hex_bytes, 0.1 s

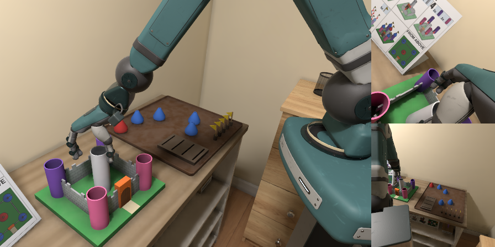R -190 399 487, 6 100 -7, -98 7 18, 72, tips 15 4 124, 21 91 125, 4 91 125. Base. Camera 557, 4 51 86, 100 -9 0

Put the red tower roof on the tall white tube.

6AB8668057E27F38814D9800800800800800800800800800800800800
